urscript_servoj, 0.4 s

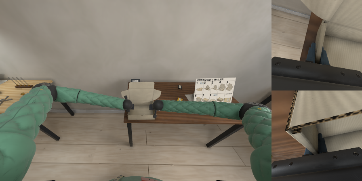R joints 62 48 -96 114 -151 67 82, 703 -178 38, 51 0 -86, -1 100 0, 9. L joints 75 34 -112 111 -147 68 97, 708 71 38, 51 1 -86, 1 -100 -1, 10. Torso joints 812. Base. Head 0 41. Camera 140 0 779, 75 0 -66, 0 -100 0
servoj([1.0795, 0.8361, -1.6772, 1.9926, -2.6326, 1.1666, 1.4276]) # right
rq_move(234) # right
servoj([1.3045, 0.5970, -1.9479, 1.9333, -2.5740, 1.1925, 1.7014]) # left
rq_move(233) # left
set_torso([0.812])
set_base([0.000, 0.000, 0.0000])
set_head([-0.0002, 0.7209])

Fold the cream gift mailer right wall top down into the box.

servoj([1.0579, 0.8333, -1.6809, 1.9887, -2.7071, 1.1605, 1.4664]) # right
rq_move(242) # right
servoj([1.2871, 0.5975, -1.9568, 1.9296, -2.6438, 1.1769, 1.7204]) # left
rq_move(242) # left
set_torso([0.809])
set_base([0.000, 0.000, 0.0003])
